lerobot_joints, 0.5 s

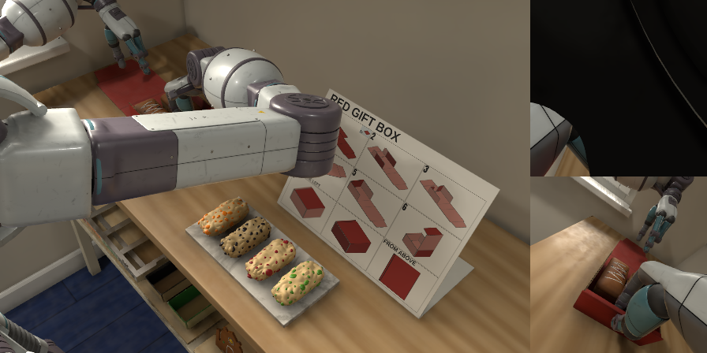R joints 82 24 -98 91 81 -40 -11, 627 132 64, 1 0 -100, 23 97 0, 3, tips 20 46 153, 26 69 155, 6 70 154. L joints 45 41 -19 70 94 -97 -82, 677 384 116, 0 -21 -98, 0 98 -21, 61, tips 22 -3 153, 22 -116 155, 8 -54 93. Torso joints 565. Base. Camera -119 -759 938, 56 46 -68, 64 -77 0
{"right_j1.pos": 81.6, "right_j2.pos": 24.2, "right_j3.pos": -97.6, "right_j4.pos": 91.1, "right_j5.pos": 81.0, "right_j6.pos": -39.5, "right_j7.pos": -10.6, "right_grip.pos": 3, "right_thumb_x.pos": 19.8, "right_thumb_y.pos": 45.9, "right_thumb_z.pos": 153.0, "right_index_x.pos": 26.4, "right_index_y.pos": 69.3, "right_index_z.pos": 154.6, "right_middle_x.pos": 6.2, "right_middle_y.pos": 70.2, "right_middle_z.pos": 154.2, "left_j1.pos": 45.3, "left_j2.pos": 41.0, "left_j3.pos": -18.8, "left_j4.pos": 69.6, "left_j5.pos": 93.8, "left_j6.pos": -96.7, "left_j7.pos": -82.4, "left_grip.pos": 52, "left_thumb_x.pos": 21.7, "left_thumb_y.pos": -3.3, "left_thumb_z.pos": 153.4, "left_index_x.pos": 21.6, "left_index_y.pos": -115.9, "left_index_z.pos": 155.5, "left_middle_x.pos": 8.3, "left_middle_y.pos": -54.2, "left_middle_z.pos": 93.4, "t1.pos": 565.3, "forward.pos": 0.0, "left.pos": 0.0, "turn_left.pos": 0.0}

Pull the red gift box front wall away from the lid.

{"right_j1.pos": 81.4, "right_j2.pos": 34.0, "right_j3.pos": -97.4, "right_j4.pos": 97.4, "right_j5.pos": 85.7, "right_j6.pos": -40.1, "right_j7.pos": -19.2, "right_grip.pos": 0, "right_thumb_x.pos": 25.5, "right_thumb_y.pos": 77.7, "right_thumb_z.pos": 139.5, "right_index_x.pos": 28.9, "right_index_y.pos": 46.5, "right_index_z.pos": 144.8, "right_middle_x.pos": 6.6, "right_middle_y.pos": 60.5, "right_middle_z.pos": 149.6, "left_j1.pos": 45.3, "left_j2.pos": 41.1, "left_j3.pos": -18.8, "left_j4.pos": 69.7, "left_j5.pos": 93.8, "left_j6.pos": -96.7, "left_j7.pos": -82.3, "left_grip.pos": 29, "left_thumb_x.pos": 23.8, "left_thumb_y.pos": -22.5, "left_thumb_z.pos": 135.0, "left_index_x.pos": 22.7, "left_index_y.pos": -98.8, "left_index_z.pos": 144.7, "left_middle_x.pos": 8.3, "left_middle_y.pos": -54.2, "left_middle_z.pos": 93.3, "t1.pos": 565.0, "forward.pos": 0.0, "left.pos": 0.0, "turn_left.pos": 0.0}
